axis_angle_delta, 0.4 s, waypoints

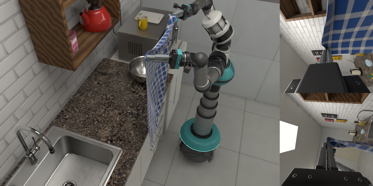R 291 265 1576, 27 94 23, 9 22 -97, 2. L 291 671 1575, 90 42 9, 8 4 -100, 2. Camera 8 1523 2241, 25 -67 -70, -93 -36 0

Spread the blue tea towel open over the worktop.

right position: 0.1 0.0 -0.1; rotation: 0.58 0.24 0.78 0.2; gripper: 0.0
left position: 0.1 0.0 0.0; rotation: 0.88 0.43 0.19 0.1; gripper: 0.0
